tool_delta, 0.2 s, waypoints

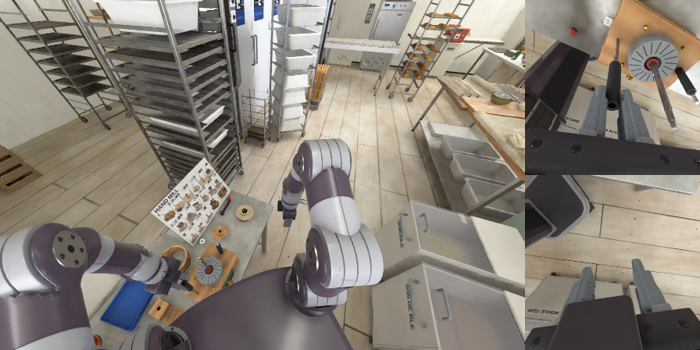R 106 696 389, -1 100 0, 6 0 100, 50. L -274 695 139, 30 95 -5, 14 1 99, 19. Base. Camera 979, 0 73 68, 100 0 0

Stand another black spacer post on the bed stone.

R500500500 L513501541500500500481
